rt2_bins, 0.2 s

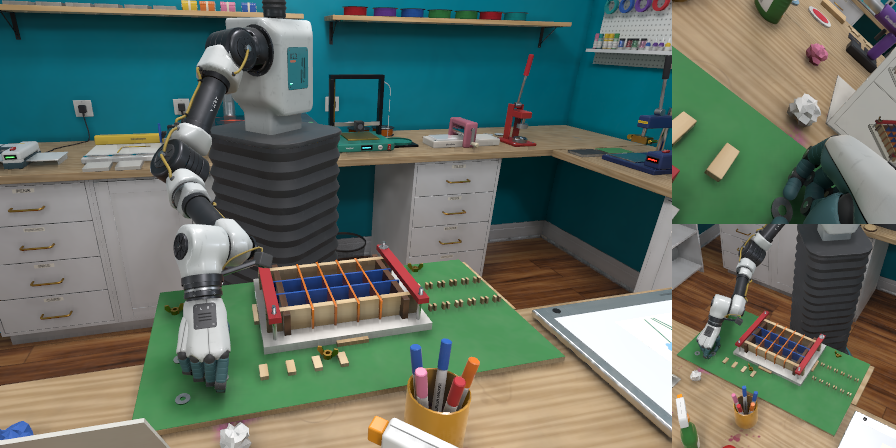R 423 -630 8, 0 0 -100, 77 -64 -1, 8, tips 18 30 107, 18 62 108, 6 43 68, -10 40 60, -21 40 55. Base. Camera 888 -972 522, -53 75 -39, 81 58 2

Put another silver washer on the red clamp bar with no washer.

0 128 128 128 128 128 128 255 128 128 128 128 128 128 128 129 127 128 129 127 128 129 127 128 128 128
